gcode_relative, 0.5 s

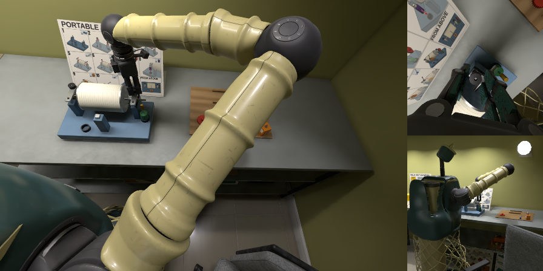R 624 29 168, 0 0 -100, -80 -60 0, 33. Base. Camera 156 -325 752, 51 4 -86, 27 -96 11

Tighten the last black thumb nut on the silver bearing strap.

G91 G1 X-0.1 Y-1.0 Z0.0 A0.0 B0.0 C56.1 S33.1
